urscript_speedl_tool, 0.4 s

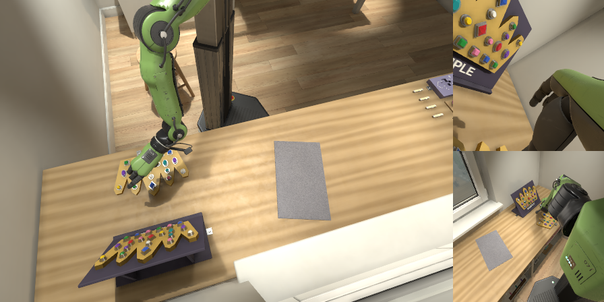R -303 749 244, -54 83 -15, -40 -41 -82, 53, tips 15 0 124, 15 93 125, 7 43 74, -10 40 66. Base. Camera 882, 0 91 42, 100 0 0

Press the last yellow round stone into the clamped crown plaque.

halt
